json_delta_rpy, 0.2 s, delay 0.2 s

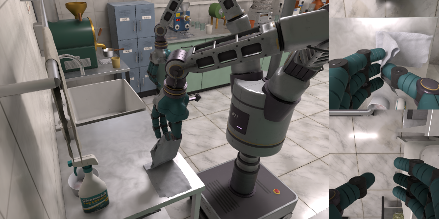R 416 -522 1015, 0 1 -100, 100 0 0, 40, tips 0 -35 232, 37 33 234, 0 33 234, -37 33 235. L 683 132 1085, -1 -23 -97, 0 97 -23, 0, tips 0 11 230, 37 -9 233, 0 -17 235, -37 -13 233. Camera 1034 856 1695, -36 -78 -52, -91 42 0

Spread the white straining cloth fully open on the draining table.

{"right": {"position": {"x": 0.2, "y": 0.1, "z": 0.0}}, "left": {"position": {"x": 2.3, "y": -35.0, "z": 5.9}, "rotation": {"roll": 4.6, "pitch": 0.1, "yaw": 0.4}}}
